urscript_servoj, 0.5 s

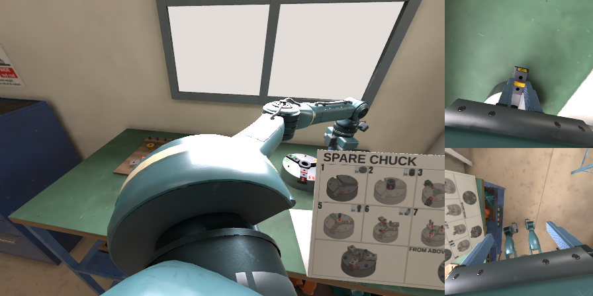R joints 107 18 -72 76 -79 115 -117, 475 -74 332, 0 0 -100, 0 -100 0, 110. L joints 84 52 -87 41 89 -86 -19, 549 539 70, 1 0 -100, -13 -99 0, 22. Torso joints 362. Base. Head 80 34. Camera 46 87 489, 15 82 -56, 98 -18 0
servoj([1.8620, 0.3124, -1.2642, 1.3310, -1.3738, 2.0113, -2.0348]) # right
rq_move(0) # right
servoj([1.4718, 0.9063, -1.5137, 0.7126, 1.5469, -1.4992, -0.3247]) # left
rq_move(204) # left
set_torso([0.362])
set_base([0.000, 0.000, 0.0000])
set_head([1.3905, 0.5897])

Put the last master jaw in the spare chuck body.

servoj([1.8617, 0.3150, -1.2636, 1.3343, -1.3734, 2.0112, -2.0341]) # right
servoj([1.4724, 0.9255, -1.5100, 0.7514, 1.5457, -1.5047, -0.2855]) # left
rq_move(225) # left
set_base([0.000, 0.000, 0.0001])
set_head([1.3893, 0.5895])
